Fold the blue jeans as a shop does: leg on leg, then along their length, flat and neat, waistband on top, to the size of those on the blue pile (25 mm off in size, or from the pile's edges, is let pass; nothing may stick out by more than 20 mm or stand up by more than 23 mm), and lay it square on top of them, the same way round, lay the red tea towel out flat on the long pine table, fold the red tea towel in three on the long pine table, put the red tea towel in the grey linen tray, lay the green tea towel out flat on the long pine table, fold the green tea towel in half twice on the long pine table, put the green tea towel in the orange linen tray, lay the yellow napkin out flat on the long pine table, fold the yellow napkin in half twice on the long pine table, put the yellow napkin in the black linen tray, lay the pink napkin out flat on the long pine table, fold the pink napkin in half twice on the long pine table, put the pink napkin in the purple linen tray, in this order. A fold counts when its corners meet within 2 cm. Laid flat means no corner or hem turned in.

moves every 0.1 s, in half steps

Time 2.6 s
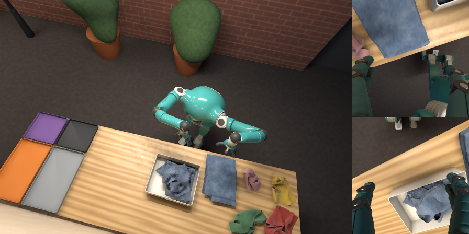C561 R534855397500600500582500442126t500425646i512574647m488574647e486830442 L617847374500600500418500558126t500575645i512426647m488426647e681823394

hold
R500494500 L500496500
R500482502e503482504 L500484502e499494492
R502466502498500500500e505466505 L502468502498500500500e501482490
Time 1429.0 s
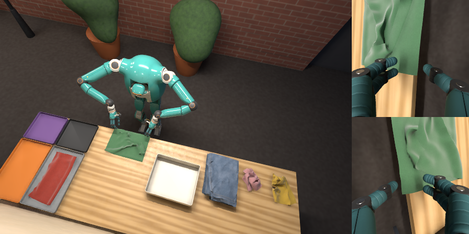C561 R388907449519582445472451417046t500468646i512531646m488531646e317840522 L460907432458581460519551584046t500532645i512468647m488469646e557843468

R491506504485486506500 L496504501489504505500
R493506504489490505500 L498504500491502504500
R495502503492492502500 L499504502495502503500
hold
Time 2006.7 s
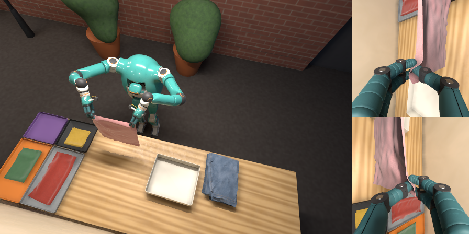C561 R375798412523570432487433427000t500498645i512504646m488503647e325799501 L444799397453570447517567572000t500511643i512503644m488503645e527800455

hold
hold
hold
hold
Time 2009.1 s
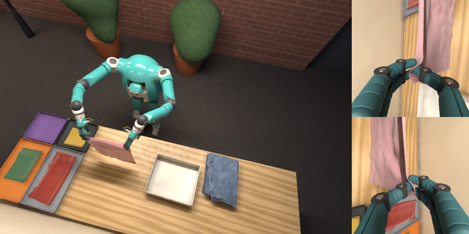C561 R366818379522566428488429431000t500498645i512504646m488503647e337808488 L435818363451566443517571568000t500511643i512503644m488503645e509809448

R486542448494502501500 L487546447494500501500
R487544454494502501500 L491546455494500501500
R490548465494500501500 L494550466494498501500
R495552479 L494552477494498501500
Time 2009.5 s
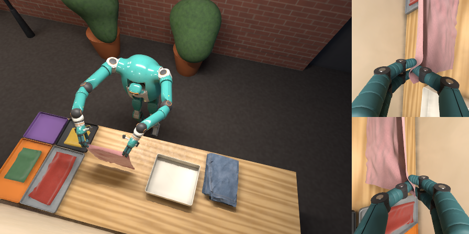C561 R363828370521564426488426433000t500498645i512504646m488503647e343813484 L433829354451564441516574566000t500511643i512503644m488503645e502813447

R496558493496500501500 L498558490
R499562504 L501564504
R498566511 L502564510
R501564514 L505564511
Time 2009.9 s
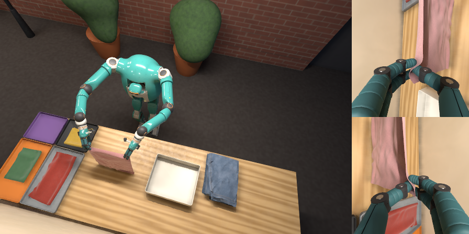C561 R363842371521563425489426434000t500498645i512504646m488503647e340821486 L433842354451563440515574565000t500511643i512503644m488503645e505821447

R502560518502500500500 L506562517502500500500
R504556524504500499500 L506558525
R505552532 L508550533502500500500
R507550539502500500500 L509548537504500499500
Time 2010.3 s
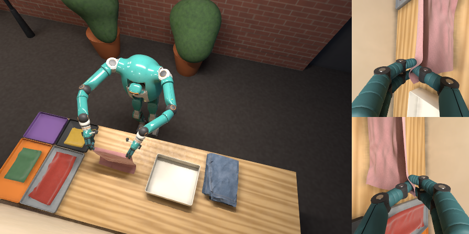C561 R365854376521564426488427433000t500498645i512504646m488503647e334828490 L434854360451564440515573566000t500511643i512503644m488503645e512828449

R511546545504500499500 L510548541e535532510
R514544548 L509548545504502499500
R514544552504500499500e469530534 L511544547504502499500
R515544552 L512540549504500499500
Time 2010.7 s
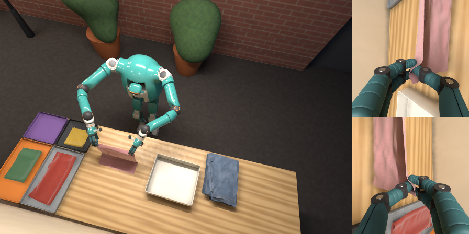C561 R367864387521566428488428431000t500498645i512504646m488503647e327834497 L436864370451565442516572568000t500511643i512503644m488503645e520834451

R514546550504500499500 L510544549
R512548549 L507546546504500499500
R511546547504500499500 L508544541
R509546545 L508542543504502499500
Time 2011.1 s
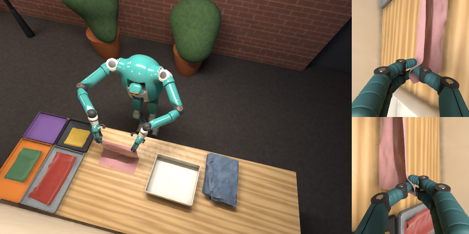C561 R370874398521567429487430430000t500498645i512504646m488503647e322839504 L438874380452567444516570569000t500511643i512503644m488503645e527839454

R511548545504498499500 L509544545
R509550547 L508546543504500499500
R511548545504500499500 L510548543
R510546543 L513548544504500499500
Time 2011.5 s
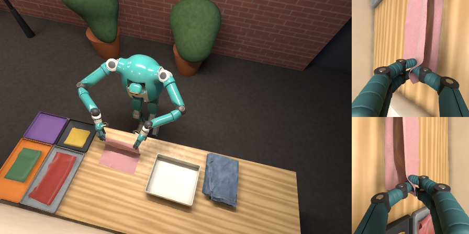C561 R372885408522569431487432428000t500498645i512504646m488503647e319844510 L440884390452569445517568571000t500511643i512503644m488503645e532844458

R512544542504500499500 L513546544
R513544544 L513544544504500499500
R511542545 L515542546
R509542545 L516540548
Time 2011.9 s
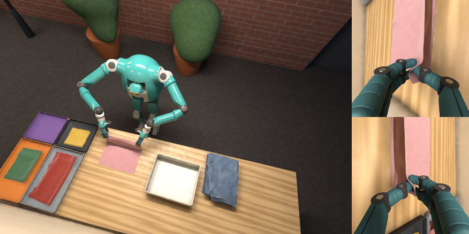C561 R374894417522570432487433427000t500498645i512504646m488503647e316849516 L443893400452570447517567572000t500511643i512503644m488503645e538849463

R509544547 L514542548
R510544549 L514544550
R510540551 L514542550
R510538551 L514538548
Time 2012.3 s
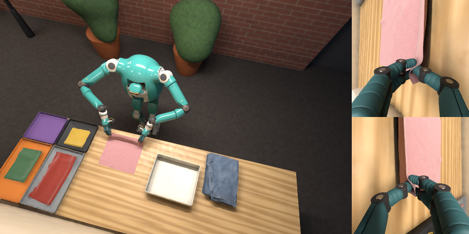C561 R377903428522570432487433427000t500498645i512504646m488503647e315854523 L446902410452570447517567572000t500511643i512503644m488503645e543854468

R512538551 L514536548
R512536551 L513536546
R511530547 L512532542
R509524539 L509528539
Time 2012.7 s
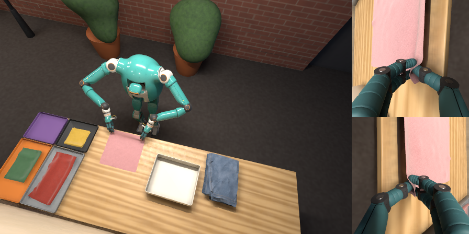C561 R379910438522570432487433427000t500498645i512504646m488503647e314860530 L448910420452570447517567572000t500511643i512503644m488503645e546859474

R509518529 L507520529
R507514519 L503512520
R504506509 L502506510
hold
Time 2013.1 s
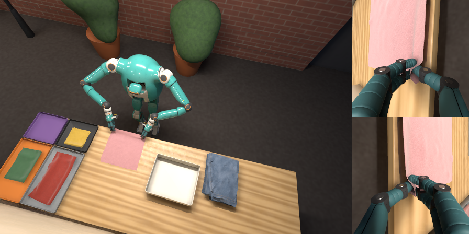C561 R381912442522570432487433427000t500498645i512504646m488503647e314862534 L449912424452570447517567572000t500511643i512503644m488503645e548862477

hold
hold
R500500500
L500500500
hold
L502500500
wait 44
R501502504 L501502504
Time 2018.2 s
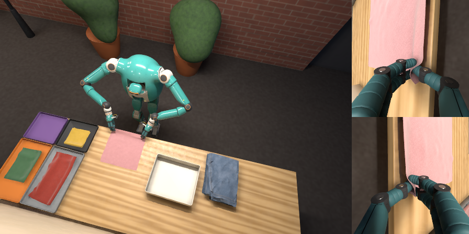C561 R381912442522570432487433427000t500498645i512504646m488503647e314862533 L449912424452570447517567572000t500511643i512503644m488503645e548862477

R502506508 L501506506
hold
hold
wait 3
R502498500
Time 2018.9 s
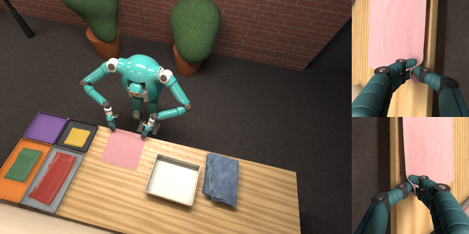C561 R381913443522570432487433427000t500498645i512504646m488503647e314862534 L449913425452570447517567572000t500511643i512503644m488503645e548862478

hold
hold
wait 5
R498494492t500521487i500484492m500482490 L498492492t500484492i500510494m500512493
R496486484t500503495i500499497m500499496 L496486484t500496498i500494500m500496499
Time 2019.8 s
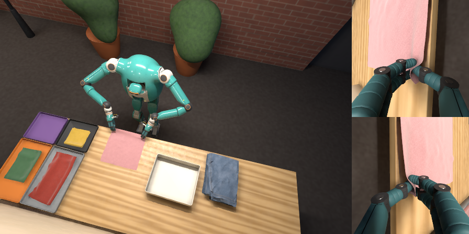C561 R381912442522570432487433427000t500498645i512504646m488503647e315862533 L449912424452570447517567572000t500511643i512503644m488502645e548862477

R496486482t500481500i500517500m500518499 L496486482t500512501i500476502m500481501
R497492488t500476501i500520501m500520500 L497490486t500518503i500471503m500476502
R500498498t500472501i500524501m500525500 Lt500520503i500475502m500475502
R501502506t500485500i500513500m500514500 L501500504t500510502m500482501
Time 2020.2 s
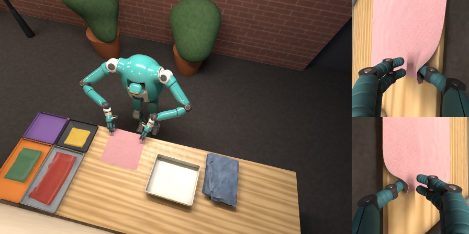C561 R380910440522570432487433427029t500476645i512522647m488521647e314861532 L449910421452570447517567572030t500526645i512477647m488481646e547860476

R504502516t500495500i500506500m500507500 L504502518t500503500i500495500m500491500
R508500523m500501500 L507502527
R507500529 L507500529
R507500531i500499500 L507498527
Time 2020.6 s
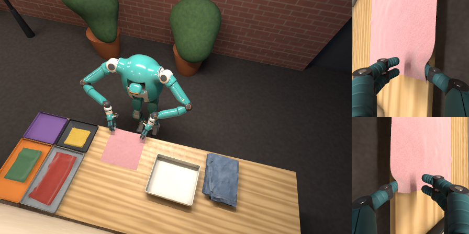C561 R382911444522570432487433427040t500471645i512529647m488528646e314862535 L450910426452570447517567572040t500529645i512472647m488472646e549861478

R507498531 L507498529
R507498531 L508498533
R508496533 L508496533
R509494531 L507496531
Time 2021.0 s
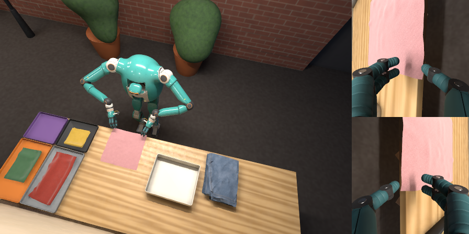C561 R383910451522570432487433427040t500471645i512528647m488528646e313862539 L452910433452570447517567572040t500529645i512472647m488472646e552861481

R506496517 L505496519
hold
R500500500
hold
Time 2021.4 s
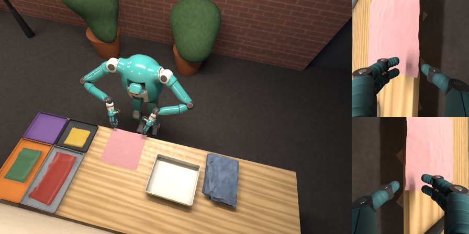C561 R384910454522570432487433427040t500471645i512528647m488528646e313862540 L452909435452570447517567572040t500529645i512472647m488472646e553861482

Rt500495500i500505500m500504500 Lt500504500i500495500m500495500
R500504500t500487500i500513500m500513500 L500504500t500513500i500487500m500487500
R501508496500502500500 L502508500
R504510491500504500500 L501512498
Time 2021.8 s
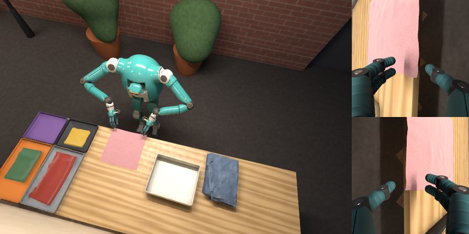C561 R384910453522570432487433427059t500461645i512537647m488537646e313863540 L452910435452570447517567572059t500538645i512463647m488463647e553862482

R505512488500504500500 L501514496
R504518483500504500500 L500516492
R501520479500506500500 L499518488
R497522478 L498522482
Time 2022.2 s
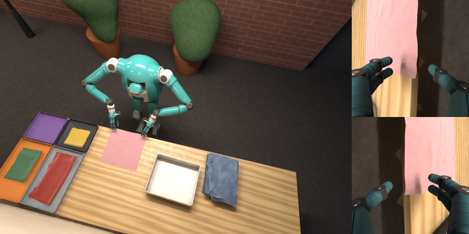C561 R385914450519570431484433428065t500458645i512540647m488541646e316867538 L452914434453570447517567572065t500542645i512460647m488460646e552863483

R494520477 L495522479
R492516473 L496516474
R491510471 L493508473
R492502473 L493500473
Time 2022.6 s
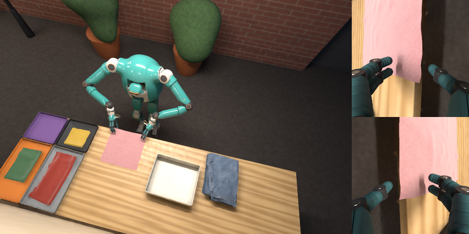C561 R383917444519570431484433428065t500458645i512540647m488541646e317868535 L451917428452570447517567572065t500542645i512460647m488460646e550864481

R495496479 L495496479
R497488488 L497488488
R499480496 L497482497
R500480500 L500480500
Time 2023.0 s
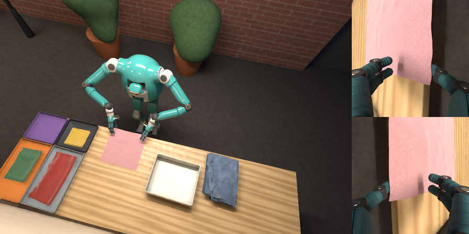C561 R382915441519570431484433428065t500458645i512540647m488541646e317866533 L450915425452570447517567572065t500542645i512460647m488460646e549862479

R500486500 L500484502
R500492500 L500492502
hold
hold
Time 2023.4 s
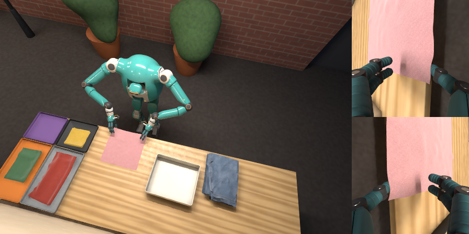C561 R382913441519570431483433428065t500458645i512540647m488541646e317865532 L450913426452570447517567572065t500542645i512460647m488460646e549861478

R501502506t500504500i500496500m500496500 L501502504t500496500i500504500m500504500
R503504512t500512500i500488500m500488500 L502504510t500488500i500512500m500512500
R503502514t500512500i500488500m500488500 L503502512t500488500i500512500
R503502512t500512500i500488500m500488500 L503500512t500488500i500512500m500512500
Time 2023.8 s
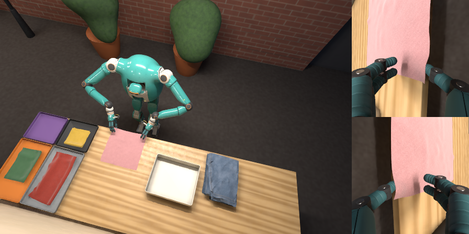C561 R383913443519570431484433428045t500469645i512531647m488531646e317866533 L451913427452570447517567572045t500531645i512470647m488469646e550862479

R502504510t500512500i500488500m500488500 L503504512t500488500i500512500m500512500
R502506510t500503500i500497500m500498500 L502508510t500496499i500503499m500503499
R501498506t500512497i500491498m500491498 L501500504t500488497i500510498m500509498
R500492500t500501500i500499500m500499500 L500492498t500499500i500501500m500501500
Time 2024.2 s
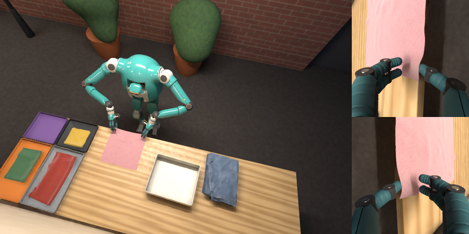C561 R383913445519570431484433428025t500479644i512521646m488522646e316866535 L451913429452570447517567572025t500520644i512479646m488479645e550862480

R498492492t500510497i500492498m500492498 L498492492t500491498i500508499m500507499
R500496490t500499501i500499501m500499501 L498496490t500502502i500500501m500500501
Rt500504499i500496499m500497499 L498498492t500496499i500504499m500503499
Rt500510497i500492498m500492498 Lt500503502i500498501m500499501
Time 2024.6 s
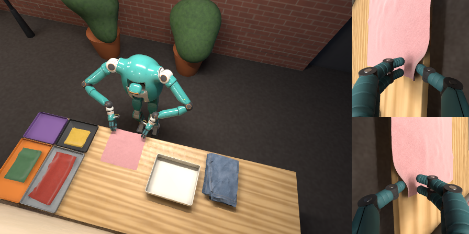C561 R383913443519570431484433428018t500483644i512518646m488519645e316865533 L451912427452570447517567572020t500518644i512482646m488481645e550862479

Rt500497501i500501501m500501501
Lt500503501
hold
hold
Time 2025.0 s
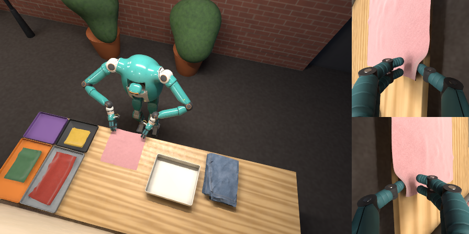C561 R383913443519570431484433428023t500480645i512519647m488520647e316865533 L451912427452570447517567572024t500521645i512480647m488480646e550862479

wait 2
Rt500504501i500494500m500495500 L500502502t500495500i500505500m500505500
R500502502 L499502504
R501502504t500504500i500494500m500495500 L499502506t500495500i500505500
R501502504t500506500i500494500m500495500 L501504506t500495500i500505500m500505500
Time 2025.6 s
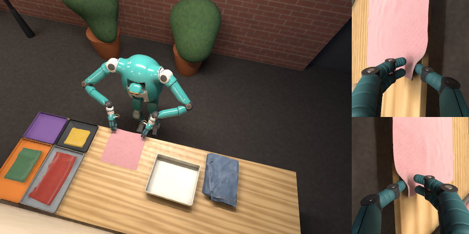C561 R383913444519570431483433428014t500483646i512513647m488515647e317866534 L451913428452570447517567572014t500516645i512485647m488484646e550862480

R500502502t500506500i500494500m500495500 L503504503t500495500i500505500m500505500
R500504502t500505500i500494500m500495500 L502502501t500495500i500505500
R500504502t500506500i500494500m500495500 L502500501t500495500i500505500m500505500
R501504504t500506500i500494500m500495500 L501502504t500495500i500505500m500505500
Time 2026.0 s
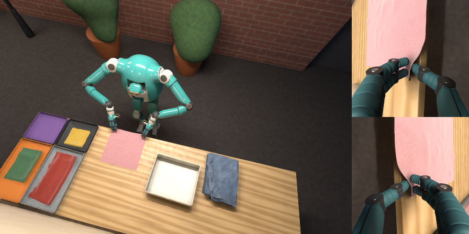C561 R383914444519570431484433428000t500491646i512507647m488510647e317866534 L452913429452570447517567572003t500510645i512491647m488490647e550862480

R503502503t500506500i500494500m500495500 L501504504t500495500i500506500m500505500
R503502505t500506500i500494500m500494500 Lt500495500i500506500m500505500
R501502506t500506499i500495499m500494499 L500502502t500495500i500506500m500506500
R499504504t500504499m500493499 Lt500498499i500507499m500507499
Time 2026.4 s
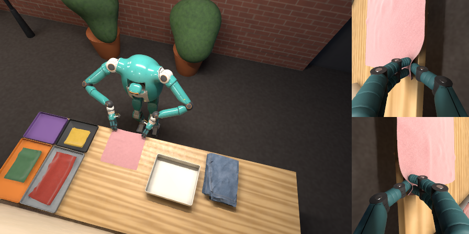C561 R384914446519570431483433428000t500493647i512504649m488507648e317867535 L452914429452570447517567572000t500508647i512494648m488491648e551863481

Rt500509496i500492496m500493497 Lm500509499
Rt500519490i500484492m500486493 Lt500486494i500511495m500511495
R500500502t500528483i500477487m500479488 Lt500476488i500517491m500517491
Rt500529481i500477486m500477487 Lt500469482i500522487m500523486
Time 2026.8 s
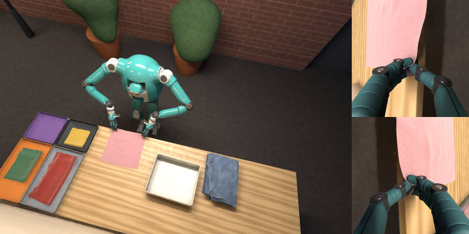C561 R384915446519570431484433428000t500495646i512501647m488506647e317867535 L452914429452570447517567572000t500505646i512497647m488494648e551863481

Rt500528482i500478487
hold
Ri500481489m500478488
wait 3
R500490498502502500500 L500492500
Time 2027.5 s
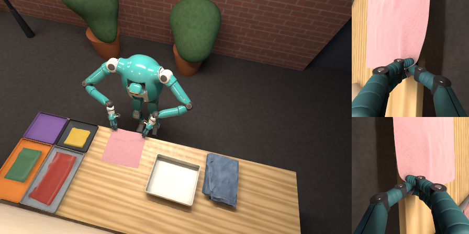C561 R384914446519570431483433428000t500496646i512499646m488506647e317867535 L452914430452570447517567572000t500504645i512498646m488495647e551863481

R499478496 L500482498
R501464494502500500500 L499464494502500500500
R501454494504500499500 L499450494504500499500
R501440494504500499500 L497436495504500499500
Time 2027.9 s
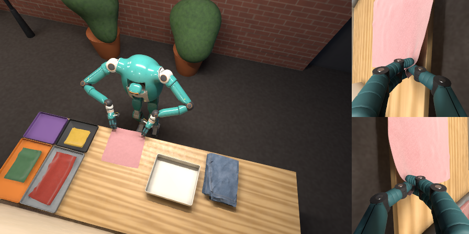C561 R384906445519571432483435426000t500496646i512499646m488506647e315863532 L451905429453571448517566573000t500504645i512498646m488495647e551858478

R497430497504500499500 L495428497506500499500
R500424498506500499500 L496422501506500499500
R500422498506500499500 L499422504506500499500
R502422501506500499500 L499426506508500498500
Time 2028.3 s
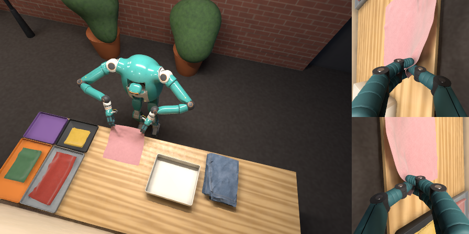C561 R384889444520573435482438424000t500496646i512499646m488506647e312853527 L451889429453574451518562576000t500504645i512499646m488495647e551848473

R501422504508500498500e493458479 L499426506508500498500
R501424506508500498500 L501426506506500499500
R502426508506500499500 L502426508506500499500
R502428508506500499500 L502428508506500499500
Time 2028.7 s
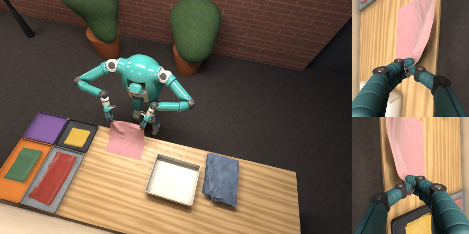C561 R384873446521576439481442421000t500496645i512499646m488506647e311843523 L451873431454576454519558579000t500504645i512499646m488495647e551837469

R502428510508500498500 L502426508506500499500
R503426514508500498500 L504426509508500498500m500521489
R502426518506500499500 L505426511508500498500
R503426522506500499500 L504428516506500499500
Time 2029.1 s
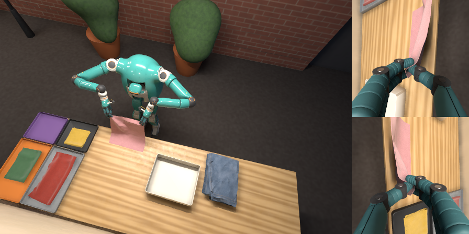C561 R385857450521579442481446418000t500496645i512499646m488506647e310833520 L452857433455579458519554582000t500504645i512499646m488495647e551827467

R504426524506500499500 L504430518506500499500
R508428523508500498500 L505432521508502498500
R509430522508500498500 L506432525508502498500
R509438520508500498500 L504440524506500499500
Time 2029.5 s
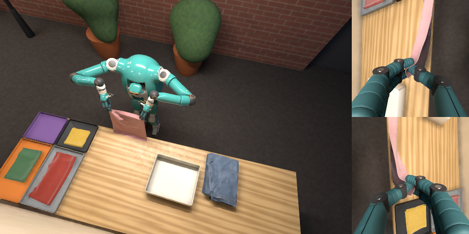C561 R386841455523581447480450416000t500496645i512500646m488506647e311823517 L453842438456581462520550584000t500504645i512499646m488495647e550818466

R507448521506500499500 L503448522506500499500
R506464517504500499500 L502464518506500499500
R505476511504500499500 L503476514
R501488506 L501488506502500500500
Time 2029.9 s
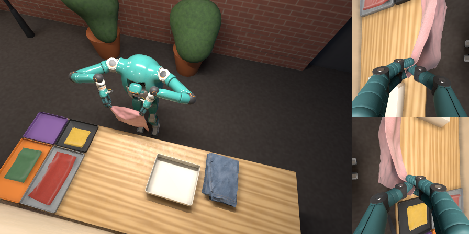C561 R387834458523583449480453414000t500497645i512500646m488506647e312818515 L454835442456583465520547586000t500504645i512499646m488495647e549814466

L500496502
hold
hold
hold
